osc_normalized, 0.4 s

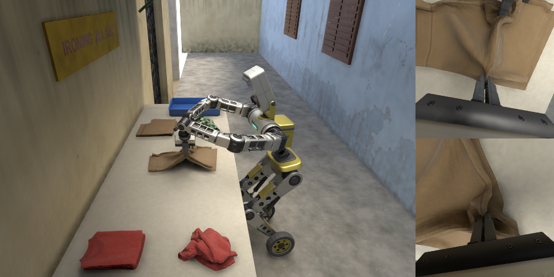R 530 -45 37, 4 24 -97, -13 -96 -24, 3. L 568 133 111, -3 -20 -98, -99 14 0, 4. Base. Camera 703 1547 923, -16 -88 -45, -98 19 -1

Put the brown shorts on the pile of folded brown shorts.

[-0.005, 0.002, 0.006, 0.000, 0.000, 0.000, 0.93, 0.000, 0.000, 0.000, 0.000, 0.000, 0.000, 1.00, 0.000, 0.000, 0.000]
